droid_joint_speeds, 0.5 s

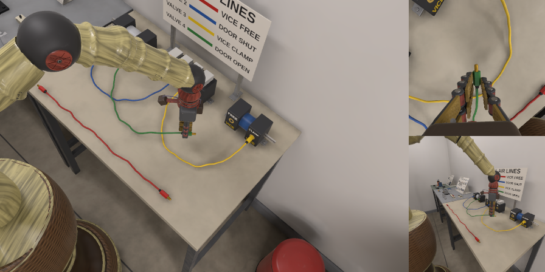R joints 43 25 26 84 0 45 30, 481 -427 87, -1 0 -100, -96 -28 1, 16. Torso joints 248. Base. Camera -144 -573 1115, 52 6 -85, 28 -95 10

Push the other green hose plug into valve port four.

[-0.19, 0.14, -0.06, -0.17, 0.01, 0.09, -0.53, 1.00, 0.000, 0.000, 0.000, 0.000]
